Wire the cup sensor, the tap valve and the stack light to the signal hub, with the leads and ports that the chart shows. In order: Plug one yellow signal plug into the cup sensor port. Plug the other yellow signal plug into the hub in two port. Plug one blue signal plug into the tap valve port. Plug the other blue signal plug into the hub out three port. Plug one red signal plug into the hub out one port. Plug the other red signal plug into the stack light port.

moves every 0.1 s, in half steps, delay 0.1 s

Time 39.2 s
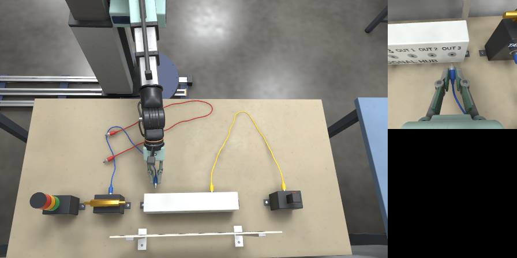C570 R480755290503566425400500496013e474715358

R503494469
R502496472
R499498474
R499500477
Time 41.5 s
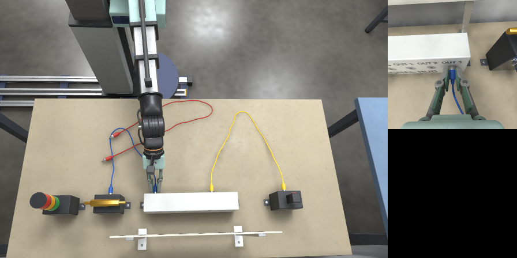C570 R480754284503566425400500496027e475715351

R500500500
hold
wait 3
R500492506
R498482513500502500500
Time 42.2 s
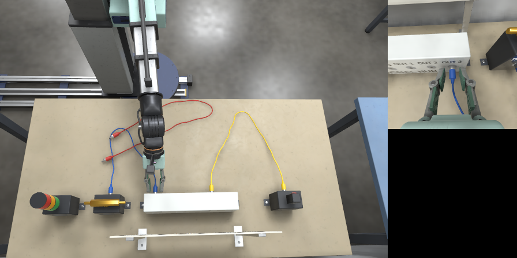C570 R480754284503566425400500496031e475715351

R492472531500506500500
R480468548500514500500
R462474564500530500500
R443486572500544500500
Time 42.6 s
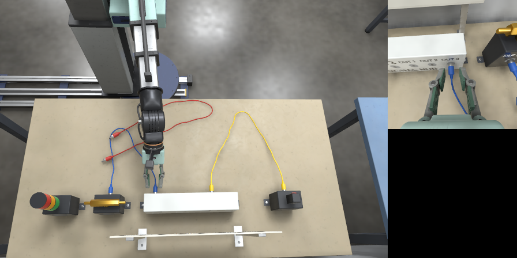C570 R478749290499566425400500501031e475710359

R428500569498558501500
R418506564498566501500
R413508558498570501500
R410508555498572501500
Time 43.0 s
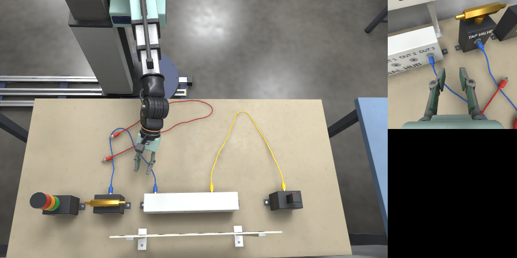C570 R465749302474566429406500535031e476711367

R409508554498572501500
R409510551500572503500
R412508541500570503500
R417508529500566503500
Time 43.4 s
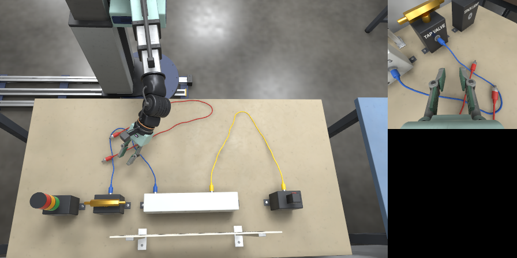C570 R449750311446565446429500571031e475712366

R435506513500554503500
R456506501501538502500
R476504497501522502500
R489502496500510500500
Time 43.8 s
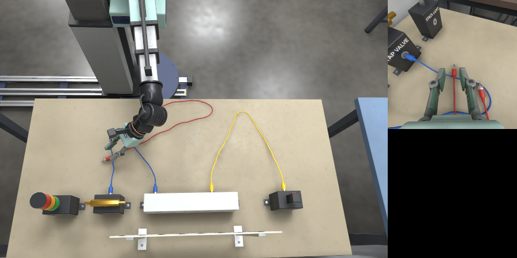C570 R439751314432564464453500588031e474713358

hold
hold
hold
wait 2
R497508500
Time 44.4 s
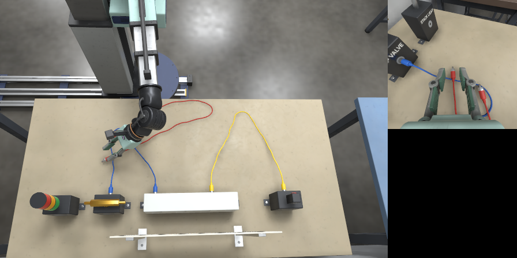C570 R438751313431564466456500590031e474714357

R493520498500498500500
R488536495500496500500
R486548493500496500500
R488550495500496500500
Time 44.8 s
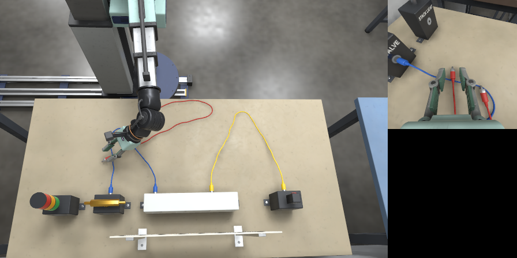C570 R436757313432564465454500589031e472718357

R490548495
R495536497
R497524500
hold
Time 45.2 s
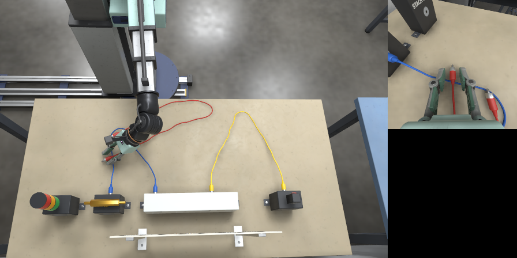C570 R435764312432564464453500588031e471724357

hold
hold
R500500500500498500468
hold
